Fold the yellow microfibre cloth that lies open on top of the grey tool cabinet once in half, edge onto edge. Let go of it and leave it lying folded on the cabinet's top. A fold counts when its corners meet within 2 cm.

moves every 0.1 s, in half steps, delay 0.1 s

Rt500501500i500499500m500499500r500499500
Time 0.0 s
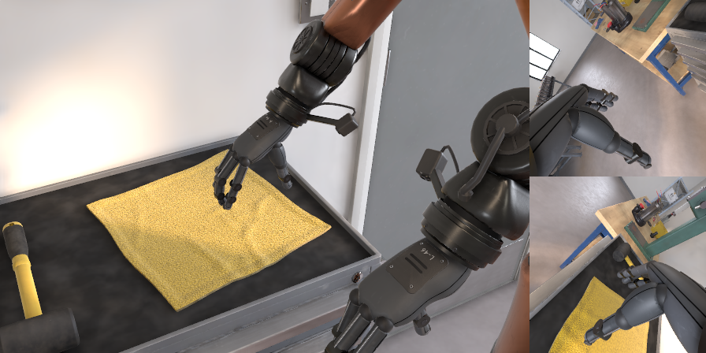C535 R497631427500600500412499452081t513490603i518589604m503590605r489590602e568528436 L525609340500600499588500548081t513510603i518411604m503411605r489410602e610523327

R488510496500498500500t500512501i500488501m500488500r500488500
R470526487500496500500t500511501i500486501
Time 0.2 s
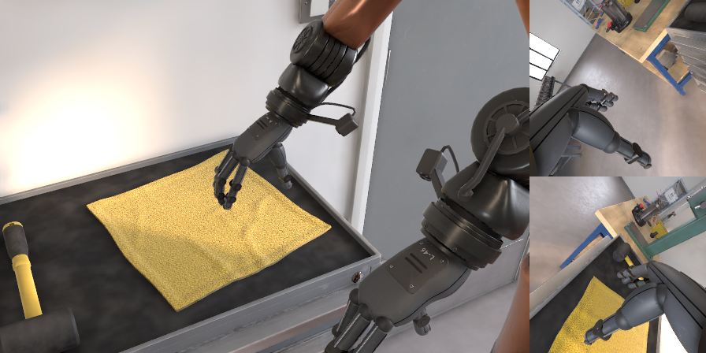C535 R497631427499600500412499452081t513490603i518588605m503589605r489589602e568528436 L525609340500600499588500548081t513510603i518411604m503411605r489410602e610523327

R451542479500494500500t500514501i500487501m500488500r500489500
R437556475500494500500t500512500i500489500m500488500r500489500
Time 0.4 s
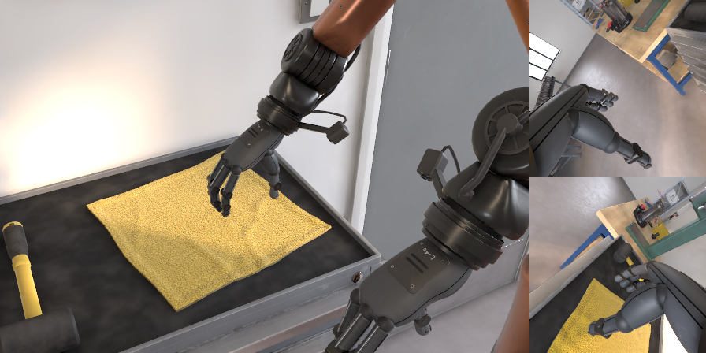C535 R493635425500600500413499450066t513500604i518577605m503579605r489579602e564530436 L525609340500600499588501548081t513510603i518411604m503411605r489410602e610523327

R432566473500492500500t500512500i500489500m500488500r500488500
R433574472502490499500t500512500i500490500m500488500r500489500
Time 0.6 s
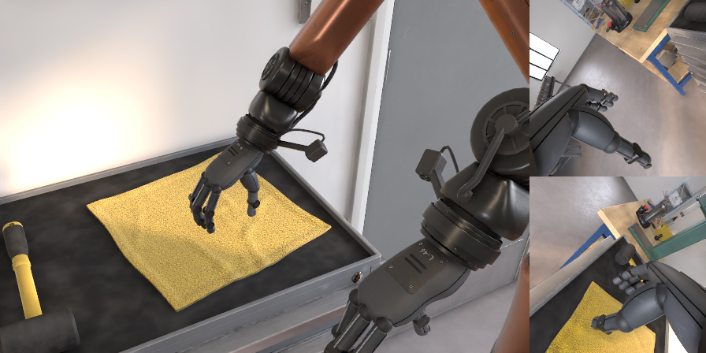C535 R485641422500600499415500448053t513507605i518571606m503573605r490574602e556535435 L525609340500600499588500548081t513510603i518411604m503411605r489410602e610523327

R440576474501488502500t500511500i500489500m500488500r500488500
R451578479501488502500t500509500i500494500m500495500r500495500
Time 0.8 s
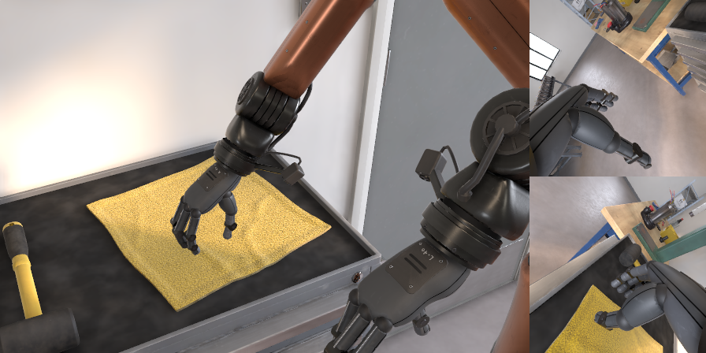C535 R478650419500600500417500444039t513513605i518565606m503566605r490567602e547542434 L525609340500600499588500548081t513510603i518411604m503411605r489410602e610523327

R464572487500490500500t500503500i500494500m500495500r500495500
R477560489500490500500t500503500m500497500r500496500
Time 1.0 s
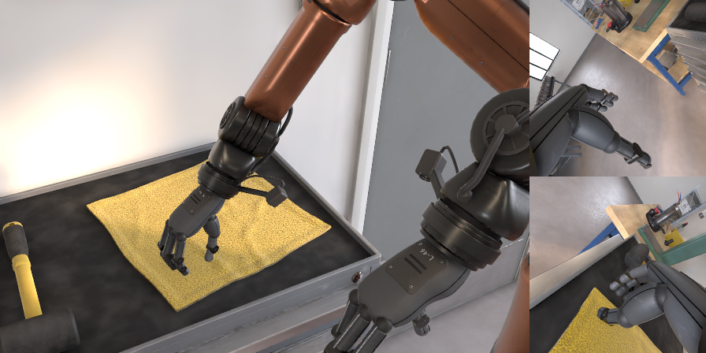C535 R474658417500600500419500441029t513519605i518560606m503561605r490562602e540550434 L525609340500600499588500548081t513510603i518411604m503411605r489410602e610523327

R489538493t500504499i500495499m500497499
R497516499501498502500t501514497i500491498m500495499 L502498499
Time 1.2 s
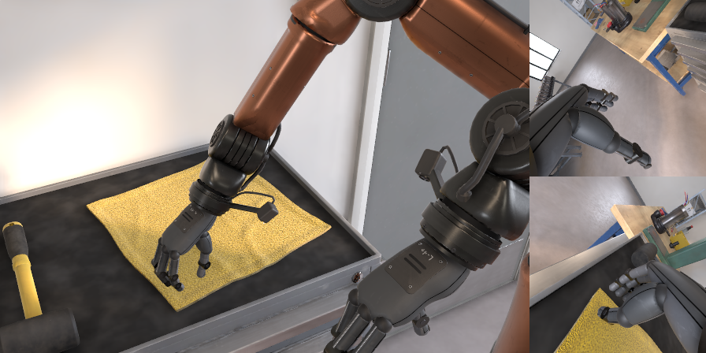C535 R471664416501600500421500438026t513519605i518558606m503559605r490560602e535556434 L525609340500600499588500548081t513510603i518411604m503411605r489410602e610523327

Rt500501500i500501500m500499500
hold
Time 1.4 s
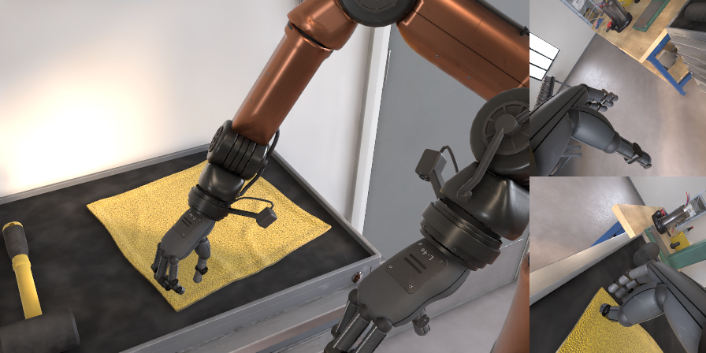C535 R471665416500600500422500438016t513526603i518553605m503557605r490558602e534558435 L525609340500600499588500548081t513510603i518411604m503411605r489410602e610523327

R500498500i500505501
hold
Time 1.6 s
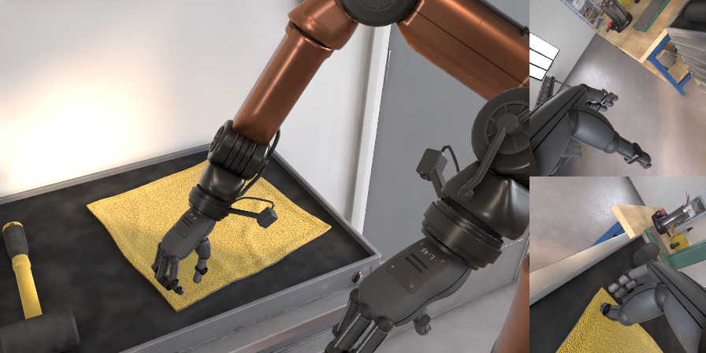C535 R471665416500600500422500438021t513523604i518557605m503557605r490558602e534558435 L525609340500600499588500548081t513510603i518411604m503411605r489410602e610523327

R500502500
R501518502
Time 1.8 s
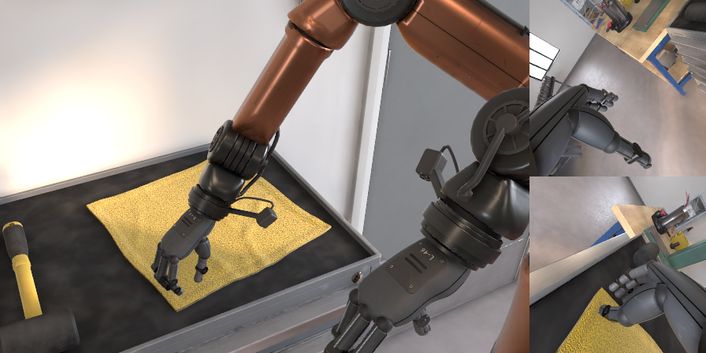C535 R471665416500600500422500438023t512521605i518557605m503558605r490558602e534558435 L525609340500600499588500548081t513510603i518411604m503411605r489410602e610523327

R499534503
R499536503
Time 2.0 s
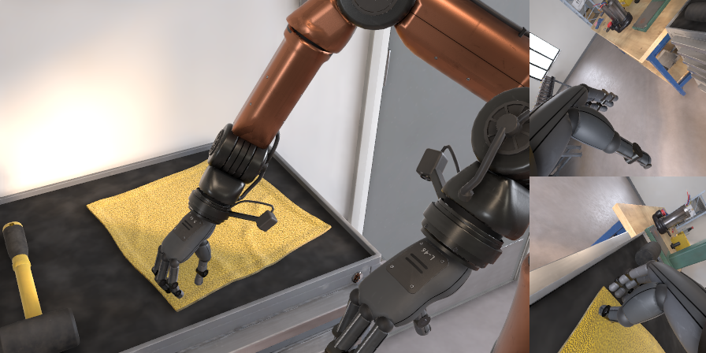C535 R471668416500600500422500438024t512521605i518557605m503558605r490558602e534559435 L525609340500600500588500548081t513510603i518411604m503411605r489410602e610523327

R500530500
R501522502
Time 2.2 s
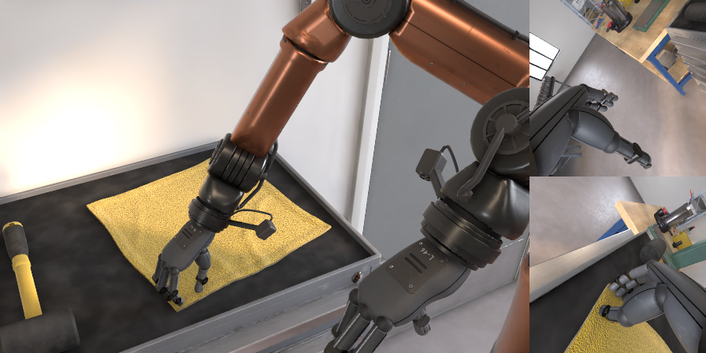C535 R471672416500600500422500438024t512521605i518557605m503558605r490558602e532562436 L525609340500600499588500548081t513510603i518411604m503411605r489410602e610523327

R502516499
R503516501
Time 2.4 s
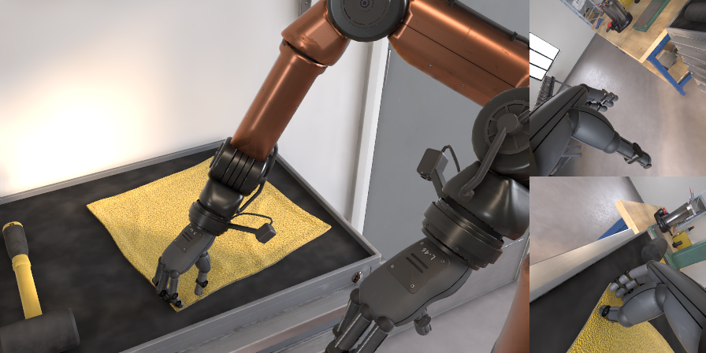C535 R471672416499600500422499438023t512521605i518557605m503557605r490558602e532564437 L525609340500600500588501548081t513510603i518411604m503411605r489410602e610523327

Ri500501500
Rm500501501
Ri500502500
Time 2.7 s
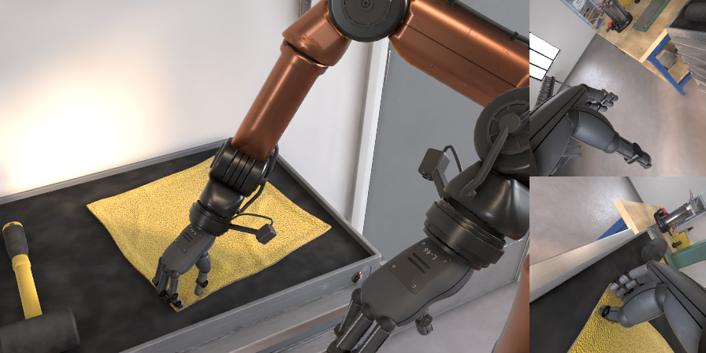C535 R471673416499600500422499438023t512521604i517557605m503557605r490558602e532564437 L525609340500600500588501548081t513510603i518411604m503411605r489410602e610523327

Rt501502500i500499500m500500501r500495500
R504510505t501508499i500497500m500499500r500494500
R506506506t501514497i500494499m500497500
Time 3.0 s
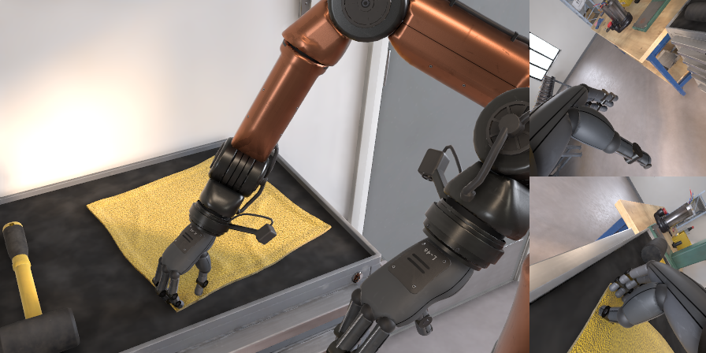C535 R471673416499600500422499438023t512521604i517557605m503557605r490557602e532564437 L525609340500600499588501548081t513510603i518411604m503411605r489410602e610523327

R509506508t502518495i500491498m500496499
R509506508i500492498m500496499r500498500
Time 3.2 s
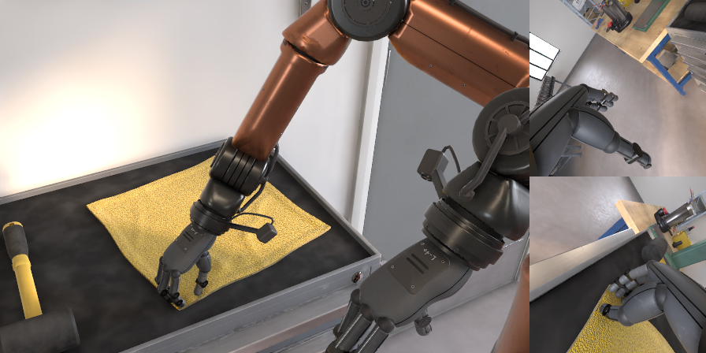C535 R471673417499600500422499438017t513526604i517555605m503556605r490553602e532564437 L525609340500600499588500548081t513510603i518411604m503411605r489410602e610523327

R511506507t501509497i500494498m500496499r500498500
R510504505i500495499r500497500
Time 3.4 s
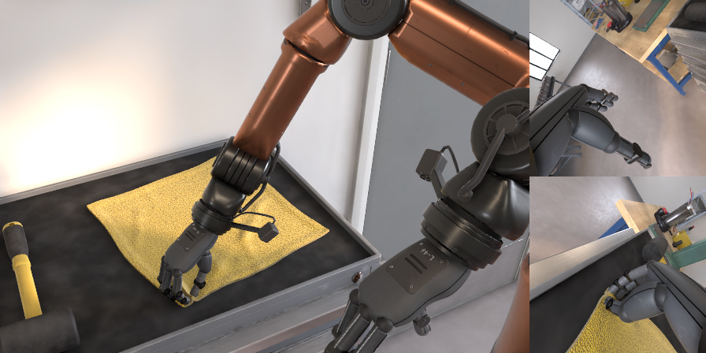C535 R472673417499600500422499438004t514535601i518550604m503553604r490552602e533564438 L525609340500600499588500548081t513510603i518411604m503411605r489410602e610523327

R508504506
R506504504t501506498i500494498m500498500
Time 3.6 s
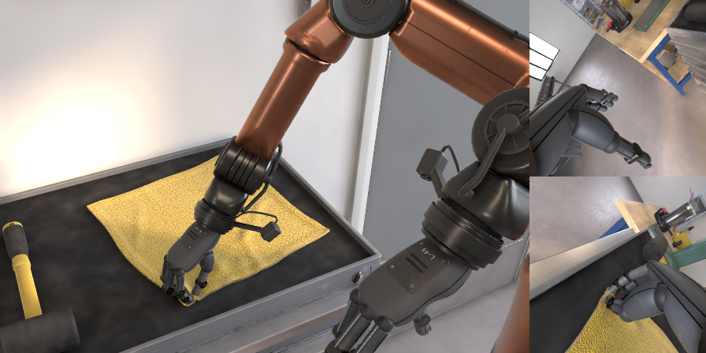C535 R473673418499600500422499438002t514536601i518550604m503551603r490550602e533563439 L525609340500600499588500548081t513510603i518411604m503411605r489410602e610523327

Rr500498500
R503504503t501507498i499493498m500498500
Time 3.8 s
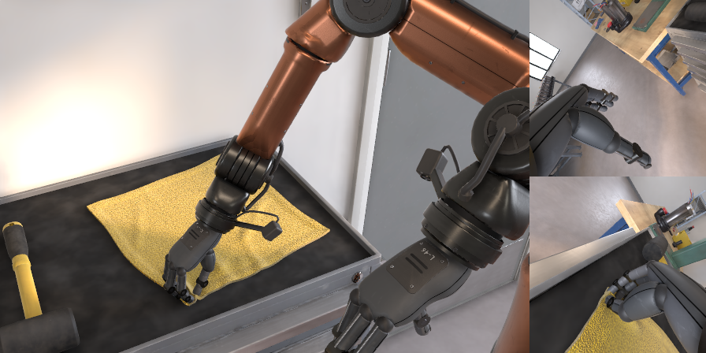C535 R473673418499600500422499438002t514536601i518550604m503551603r490549602e533563439 L525609340500600500588500548081t513510603i518411604m503411605r489410602e610523327

Rm500498500
R503502503
R506490506t501508497i500492498m500498500r500499500
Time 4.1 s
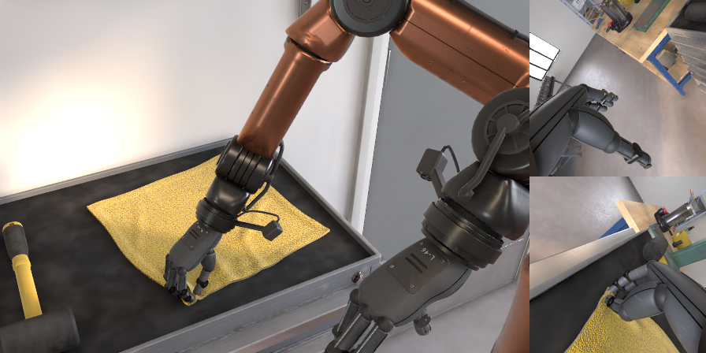C535 R473673418499600500422499438001t514536602i517550604m503550603r490548602e533563439 L525609340500600500588500548081t513510603i518411604m503411605r489410602e610523327

R508478510m500498500r500498500
R511466515m500497500
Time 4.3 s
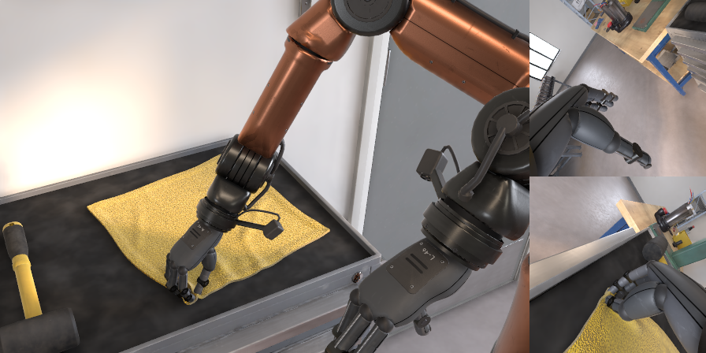C535 R474672419500600500422500438001t513536602i517550605m503549604r490548602e534562439 L525609340500600499588500548081t513510603i518411604m503411605r489410602e610523327

R517464518i500492497
R510476511t501509496i499491497r500499500
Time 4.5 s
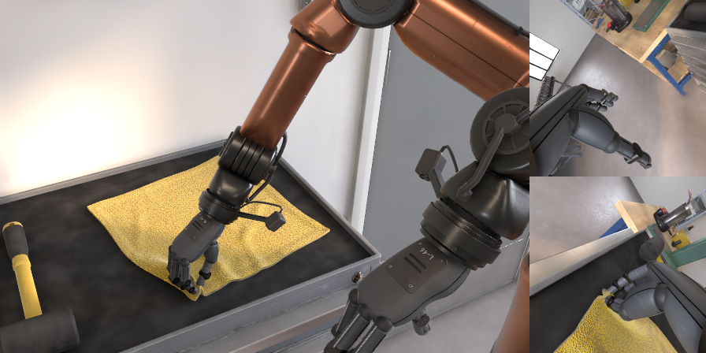C535 R475669420500600500422500438000t514536602i518549605m503549604r490546602e535559439 L525609340500600499588500548081t513510603i518411604m503411605r489410602e610523327

Rm500498499r500499500
hold
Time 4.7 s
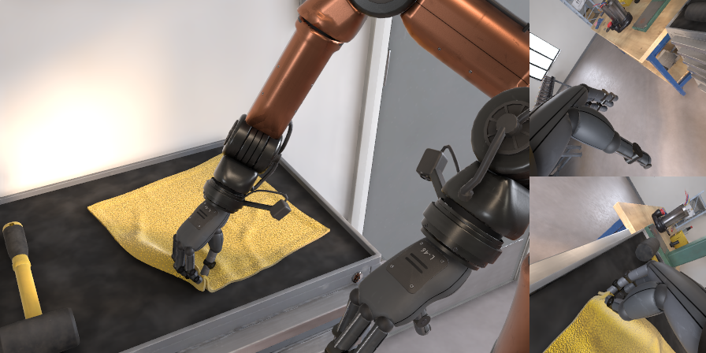C535 R476666422499600500422500438000t514536602i518549605m503548604r490546602e537557439 L525609340500600499588500548081t513510603i518411604m503411605r489410602e610523327

Rt501510496i500491497m500498499
hold
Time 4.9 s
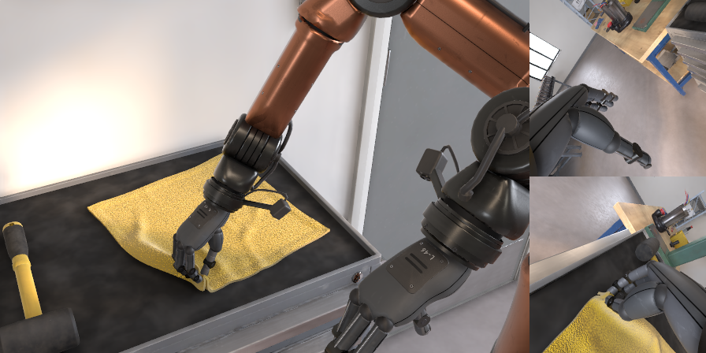C535 R476666422500600500422500438000t513536602i517549605m503548604r490545603e537557439 L525609340500600499588500548081t513510603i518411604m503411605r489410602e610523327

Rr500499500
hold
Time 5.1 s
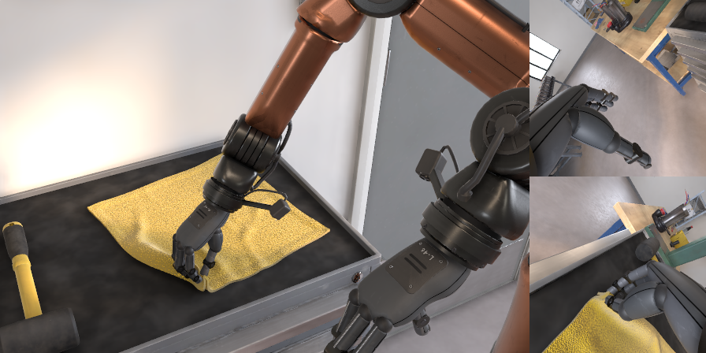C535 R476666422500600500422500438000t513536602i518549605m503548604r490545602e537557439 L525609340500600499588500548081t513510603i518411604m503411605r489410602e610523327

R508488504498500501500
R522462516496500506500e526468508
